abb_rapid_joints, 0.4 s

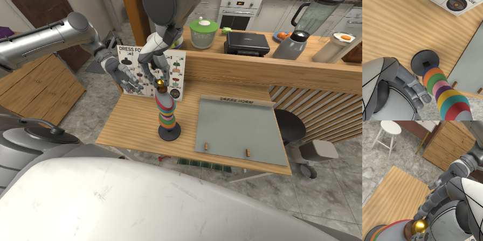R joints 141 24 -104 113 139 -25 -2, 405 186 374, 0 -19 -98, -1 98 -19, 20, tips 16 34 136, 26 70 137, 7 70 138, -11 44 71. L joints 22 88 -18 116 137 -81 99, 432 314 300, -35 -93 -10, -7 -8 99, 27, tips 14 -24 135, 25 -68 137, 7 -66 137, -11 -43 72. Torso joints 813. Base. Camera 120 24 656, 49 16 -86, 31 -95 0
T_ROB_R: MoveAbsJ [141.2,24.1,-104.4,113.0,138.7,-25.4,-1.9], vmax, fine, tool0;
T_ROB_R: g_MoveTo 19.6;
T_ROB_R: Set_thumb [15.7,34.4,135.7];
T_ROB_R: Set_index [25.9,69.9,137.1];
T_ROB_R: Set_middle [6.8,70.5,137.5];
T_ROB_R: Set_ring [-10.7,43.7,71.4];
T_ROB_L: MoveAbsJ [21.5,88.3,-17.8,116.2,136.6,-81.2,98.8], vmax, fine, tool0;
T_ROB_L: g_MoveTo 26.8;
T_ROB_L: Set_thumb [14.1,-23.8,134.7];
T_ROB_L: Set_index [24.9,-67.6,136.6];
T_ROB_L: Set_middle [6.5,-66.1,136.7];
T_ROB_L: Set_ring [-10.7,-43.4,71.6];
Set_torso [813.1];
Set_base [0.0,0.0,0.0];

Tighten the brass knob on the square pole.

T_ROB_R: MoveAbsJ [154.2,19.0,-115.0,117.6,135.1,-14.1,29.4], vmax, fine, tool0;
T_ROB_R: g_MoveTo 5.1;
T_ROB_R: Set_thumb [18.8,52.7,130.4];
T_ROB_R: Set_index [23.8,59.8,135.0];
T_ROB_R: Set_middle [6.1,59.9,133.8];
T_ROB_R: Set_ring [-10.7,43.7,71.7];
T_ROB_L: MoveAbsJ [21.9,88.1,-18.0,116.2,136.4,-81.3,99.1], vmax, fine, tool0;
T_ROB_L: g_MoveTo 26.9;
T_ROB_L: Set_thumb [13.8,-24.0,134.7];
T_ROB_L: Set_index [24.9,-67.1,136.6];
T_ROB_L: Set_middle [6.5,-65.9,136.6];
T_ROB_L: Set_ring [-11.2,-43.4,71.5];
Set_base [0.1,-0.1,0.0];
